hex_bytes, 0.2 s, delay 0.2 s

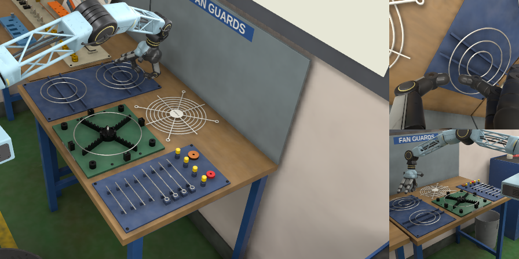R -128 1099 1722, -24 96 10, -88 -26 40, 17, tips 0 -21 158, 30 123 158, 0 19 160, -30 123 158. Camera 1164, 7 63 77, 99 -11 0

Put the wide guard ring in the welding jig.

7FD7F9820800800800E2C800800800800800800800800800800800800
